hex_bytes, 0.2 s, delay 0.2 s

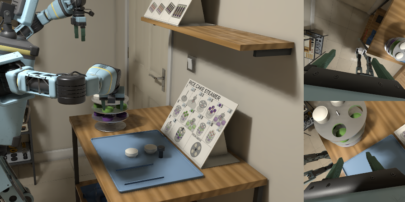R -168 562 1573, -2 87 50, 100 0 4, 69. L -409 321 2088, 0 100 0, 48 0 -88, 110. Base. Camera 725, 1 32 95, 100 -2 0

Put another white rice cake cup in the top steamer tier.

5DD90E7E27C28078725ED800800800800800800000800800800
